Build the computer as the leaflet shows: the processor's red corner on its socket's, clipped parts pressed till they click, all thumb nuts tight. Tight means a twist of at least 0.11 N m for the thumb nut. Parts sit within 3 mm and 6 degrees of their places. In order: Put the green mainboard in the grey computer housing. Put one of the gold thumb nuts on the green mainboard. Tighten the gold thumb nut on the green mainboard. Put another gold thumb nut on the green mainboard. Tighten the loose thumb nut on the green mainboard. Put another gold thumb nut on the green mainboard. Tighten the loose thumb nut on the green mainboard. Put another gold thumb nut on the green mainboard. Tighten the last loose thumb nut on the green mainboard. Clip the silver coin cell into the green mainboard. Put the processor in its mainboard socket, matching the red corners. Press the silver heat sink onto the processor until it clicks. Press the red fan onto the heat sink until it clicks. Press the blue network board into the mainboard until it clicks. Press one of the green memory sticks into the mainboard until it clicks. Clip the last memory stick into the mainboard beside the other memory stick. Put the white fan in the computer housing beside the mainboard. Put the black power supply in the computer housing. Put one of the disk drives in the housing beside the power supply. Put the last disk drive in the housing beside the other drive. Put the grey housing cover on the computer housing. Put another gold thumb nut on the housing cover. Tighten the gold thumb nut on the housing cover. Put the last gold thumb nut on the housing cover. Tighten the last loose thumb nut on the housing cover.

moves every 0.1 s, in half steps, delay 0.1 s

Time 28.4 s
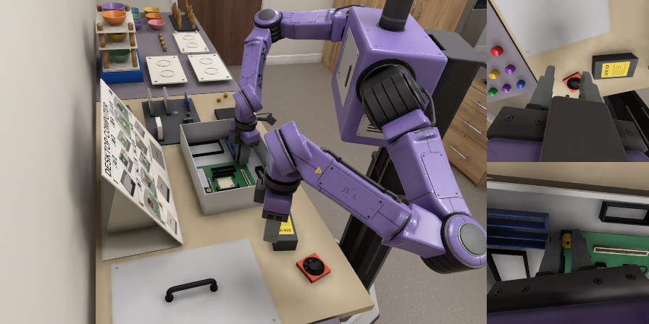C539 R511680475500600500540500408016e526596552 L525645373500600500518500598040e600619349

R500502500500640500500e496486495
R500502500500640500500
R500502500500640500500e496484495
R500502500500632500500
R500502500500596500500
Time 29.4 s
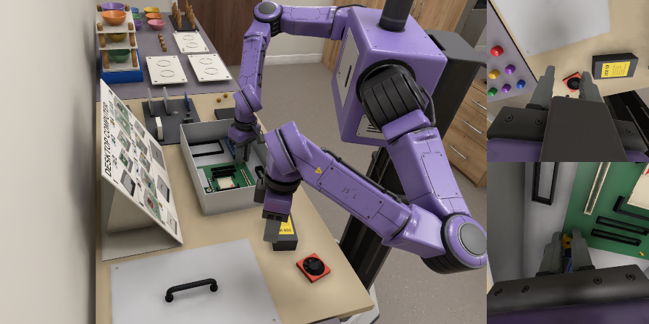C539 R511680475500600500427500431016e525590550 L525645373500600500518500598040e600619349

R500502500500500500514
R500502500500500500508
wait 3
R502498499
R502498499500474500500
R500498500500430500500e502514503
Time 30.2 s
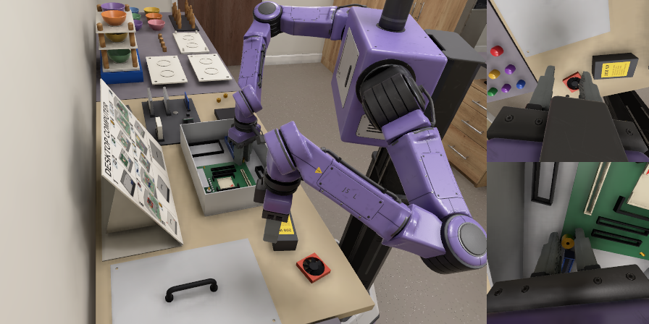C539 R511681475500600500427500431024e525591550 L525645373500600500518500598040e600619349

R500498500500388500500
R500500500500364500500e505524511
R500500500500356500500e507526513
R500500500500352500500
R500500500500352500500e506524508
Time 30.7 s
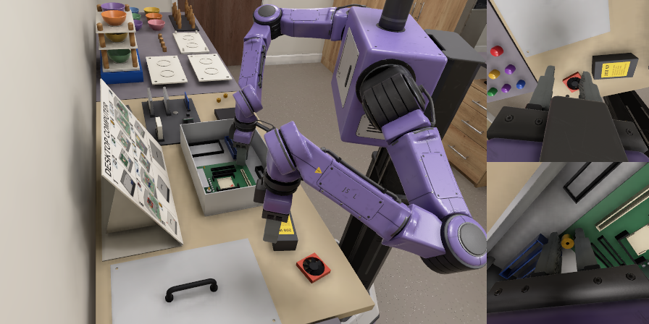C539 R511680475500600500499500400024e526595552 L525645373500600500518500598040e600619349

R500500500500352500500
R500500500500352500500e507524510
R500500500500352500500
R500500500500352500500e506522505
R501502502500352500500e506520505
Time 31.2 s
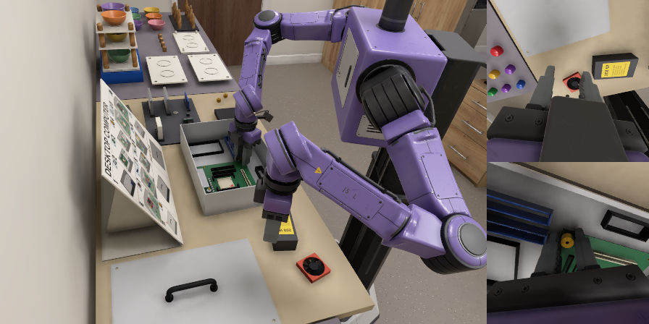C539 R511680475500600500586500449024e527599553 L525645373500600500518500598040e600619349

R501500502500352500500e506522505
R500500500500352500500
R500500500500352500500e505518504
R500500500500352500500
R500500500500352500500e507520503
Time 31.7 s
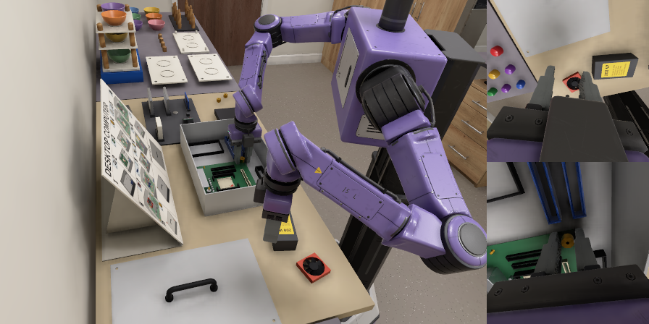C539 R511680475500600500588500548024e528602554 L525645373500600500518500598040e600619349

R500500500500352500500
R500500500500352500500e508520504
R498500501500352500500
R501502502500352500500e508520504
R498500501498352501500e508520504
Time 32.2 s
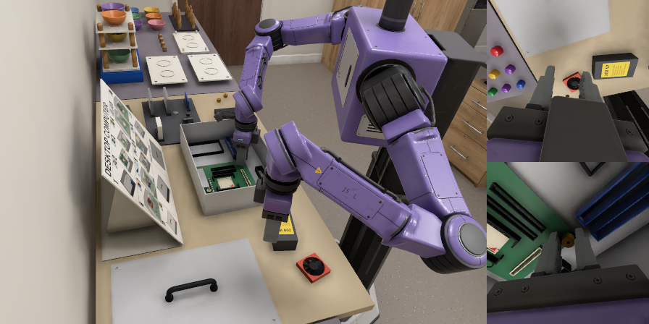C539 R511680475500600500502500600024e529605554 L525645373500600500518500598040e600619349

R500500500499352498500
R500500500499352498500e507516503
R500500500500352500500
R500500500500352500500e508518504
R500500500498378501500
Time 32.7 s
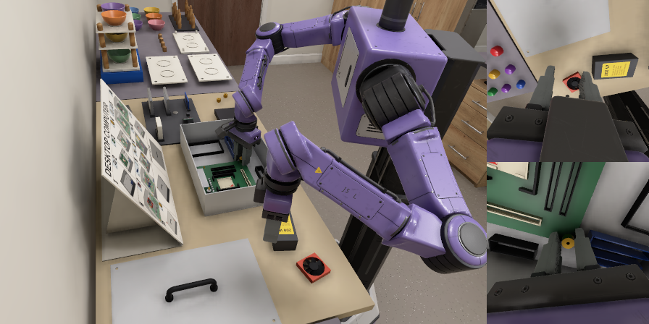C539 R511680475500600500415500552024e530608555 L525645373500600500518500598040e600619349

R500500500500422500500
hold
hold
hold
hold
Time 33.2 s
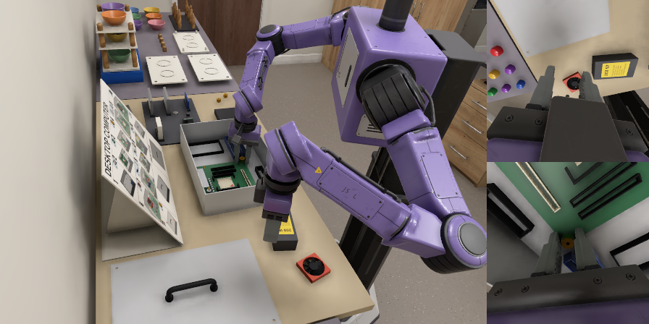C539 R511680475500600501401500510024e531609555 L525645373500600500518500598040e600619349

R500500500500500500476
hold
hold
hold
R501500502500526500500
